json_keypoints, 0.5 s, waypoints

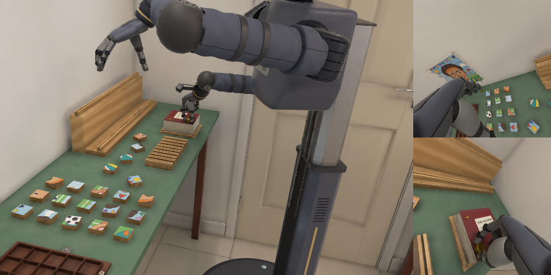R 263 -444 857, 0 0 -100, 32 -95 0, 2, tips 5 32 125, 26 54 124, 7 45 70, -10 42 62, -21 40 56. L 508 -29 1182, 0 0 -100, -100 0 0, 96, tips 15 12 123, 21 -106 124, 4 -106 125, -13 -107 122, -28 -104 102. Base. Camera 466 1025 1470, -17 -89 -42, -98 15 8
{"right": {"points": [263.4, -443.5, 977.1, 259.6, -433.1, 857.1, 266.8, -454.4, 857.1], "thumb": [5.1, 32.2, 124.8], "index": [25.8, 54.4, 124.3], "middle": [6.7, 44.8, 69.8], "ring": [-9.8, 42.0, 62.0], "little": [-21.1, 40.3, 56.2]}, "left": {"points": [507.5, -29.3, 1302.4, 449.5, -29.3, 1182.4, 565.5, -29.3, 1182.4], "thumb": [15.0, 12.0, 123.1], "index": [21.1, -105.6, 124.2], "middle": [4.0, -106.2, 125.3], "ring": [-12.6, -106.9, 121.5], "little": [-28.2, -104.4, 102.2]}, "base": [0.0, 0.0, 0.000]}

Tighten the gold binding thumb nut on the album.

{"right": {"points": [264.4, -443.8, 977.4, 261.1, -434.5, 857.4, 267.6, -453.4, 857.4], "thumb": [17.5, 38.0, 123.0], "index": [17.3, 53.8, 123.1], "ring": [-9.9, 42.0, 61.7], "little": [-21.1, 40.3, 55.7]}, "left": {"points": [507.0, -29.0, 1301.7, 449.0, -29.0, 1181.8, 565.0, -29.0, 1181.7]}, "base": [0.0, -0.1, 0.000]}
